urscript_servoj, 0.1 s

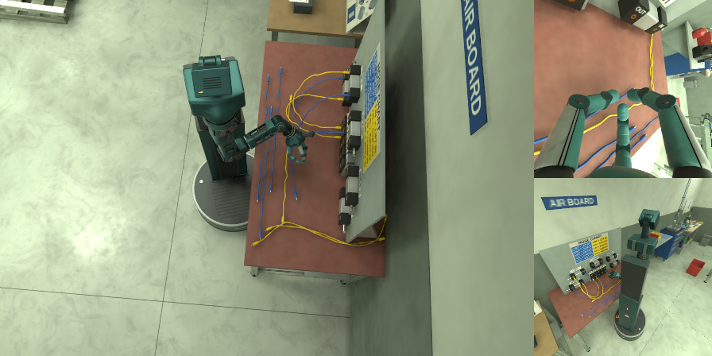R joints -106 -4 107 -28 -70 140, 144 360 128, 77 17 -62, 49 -78 39, 16, tips 0 -16 152, 14 8 152, -14 8 152. Torso joints 801. Base. Camera 805 -21 2122, -29 9 -95, 22 98 3
servoj([-1.8582, -0.0628, 1.8646, -0.4906, -1.2133, 2.4370])
rq_move(228)
set_thumb([0.000, -0.016, 0.152])
set_index([0.014, 0.008, 0.152])
set_middle([-0.014, 0.008, 0.152])
set_torso([0.801])
set_base([0.000, 0.000, 0.0000])

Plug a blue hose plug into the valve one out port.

servoj([-1.8131, -0.0865, 1.8228, -0.5202, -1.1718, 2.4984])
rq_move(227)
set_index([0.014, 0.008, 0.153])
set_base([0.000, 0.000, 0.0001])
